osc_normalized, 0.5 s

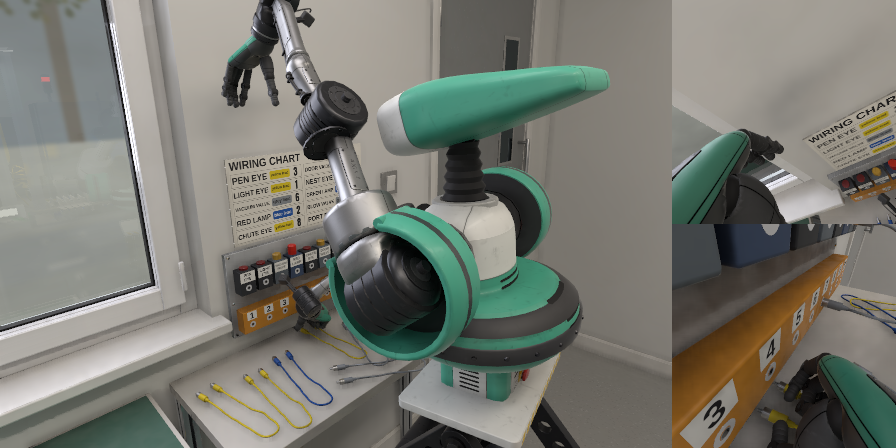R 579 -185 27, 53 0 -85, 0 -100 -1, 12, tips 17 28 106, 17 66 108, 7 44 74, -10 40 66, -21 39 59. L 515 -20 690, 3 0 -100, -100 0 -3, 96, tips 15 12 123, 21 -106 124, 4 -106 125, -13 -107 122, -28 -104 102. Base. Camera -227 649 666, 60 -75 -27, -79 -61 -5

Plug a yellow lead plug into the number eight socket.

[0.015, -0.009, -0.035, 0.000, 0.000, 0.000, 0.75, 0.000, 0.000, 0.000, 0.000, 0.000, 0.000, 0.000, 0.000, 0.000, 0.000, 0.000, 0.000, 0.000, 0.000, 0.000, 0.000, 0.000, 0.000, 0.000, 0.000, 0.000, -1.00, 0.000, 0.000, 0.000, 0.000, 0.000, 0.000, 0.000, 0.000, 0.000, 0.000, 0.000, 0.000, 0.000, 0.000, 0.000, 0.000, 0.000, 0.000]
